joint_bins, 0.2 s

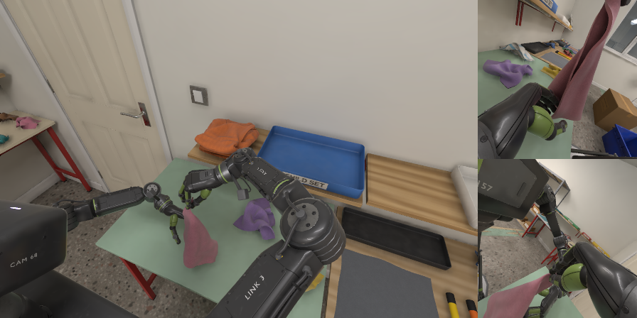R joints 116 26 -124 85 3 68 81, 408 -4 353, -22 36 -91, -48 77 42, 0, tips 16 37 125, 23 49 125, 4 50 125, -13 47 121, -28 49 109. L joints 47 37 -65 81 125 -65 -17, 392 43 138, -72 -49 -50, -56 83 0, 24, tips 15 -27 124, 21 -66 125, 4 -65 125, -12 -66 122, -27 -68 109. Torso joints 450. Base. Camera 65 -306 923, 69 28 -67, 38 -92 0

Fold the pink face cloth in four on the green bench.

128 128 128 128 128 128 128 0 128 128 128 128 128 128 128 128 128 128 128 128 128 128 128 128 126 128 127 127 129 128 47 128 127 128 128 130 128 128 131 128 128 131 128 128 131 128 128 128 128 128
